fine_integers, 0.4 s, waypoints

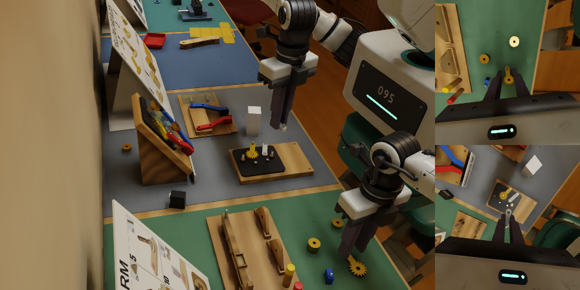R 342 -103 161, 0 0 -100, -98 -20 0, 12. L 312 195 39, 0 0 -100, -100 -2 0, 30. Base. Camera 780 531 700, -31 -71 -64, -93 37 5
34242,-10334,16078,-24267,19873,-27,1161,31223,19465,3866,-22455,21951,-53,2990,0,0,0

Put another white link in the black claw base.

34503,-9803,8785,-24304,19948,59,0,31216,19466,3866,-22456,21953,-51,2990,-14,2,-1
